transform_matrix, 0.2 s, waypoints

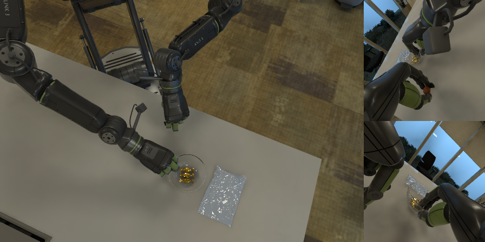R 680 6 799, 33 28 -90, 69 58 43, 1, tips 15 38 124, 24 53 126, 6 54 125, -10 42 58, -22 41 52. L 540 56 806, 0 0 -100, -98 18 0, 14, tips 15 -30 124, 23 -58 126, 6 -60 125, -10 -41 60, -21 -40 54. Camera 843 -54 1621, -33 17 -93, 38 93 3
right matrix: -0.643 0.692 0.328 0.680 0.766 0.581 0.275 0.006 0.000 0.428 -0.904 0.799; gripper: 0.001; thumb: 0.015 0.038 0.124; index: 0.024 0.053 0.126; middle: 0.006 0.054 0.125; ring: -0.010 0.042 0.058; little: -0.022 0.041 0.052
left matrix: -0.177 -0.984 0.002 0.540 -0.984 0.177 -0.002 0.056 0.001 -0.002 -1.000 0.806; gripper: 0.014; thumb: 0.015 -0.030 0.124; index: 0.023 -0.058 0.126; middle: 0.006 -0.060 0.125; ring: -0.010 -0.041 0.060; little: -0.021 -0.040 0.054

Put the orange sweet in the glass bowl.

right gripper: 0.000; thumb: 0.015 0.044 0.122; index: 0.023 0.050 0.124; middle: 0.006 0.051 0.124; ring: -0.010 0.041 0.059
left matrix: -0.202 -0.979 0.023 0.552 -0.979 0.202 -0.003 0.060 -0.002 -0.023 -1.000 0.813; gripper: 0.000; thumb: 0.016 -0.037 0.123; index: 0.023 -0.055 0.125; middle: 0.006 -0.057 0.124; little: -0.021 -0.040 0.055
